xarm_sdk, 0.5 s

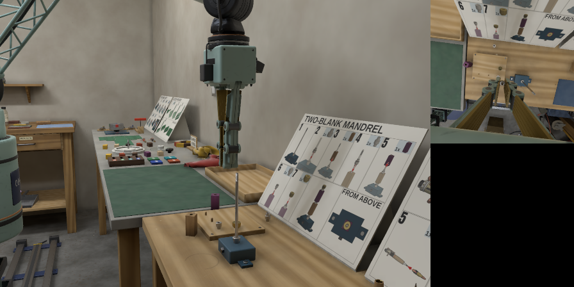R 687 -680 187, 0 0 -100, 0 -100 0, 13. Camera 394 -1458 346, 32 94 -15, 95 -32 0
arm.set_servo_cartesian([687.2, -679.9, 186.8, -179.9, -0.2, -0.1])
arm.set_gripper_position(61)

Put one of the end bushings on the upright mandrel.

arm.set_servo_cartesian([678.7, -728.1, 225.4, -180.1, -0.1, -0.1])
arm.set_gripper_position(31)
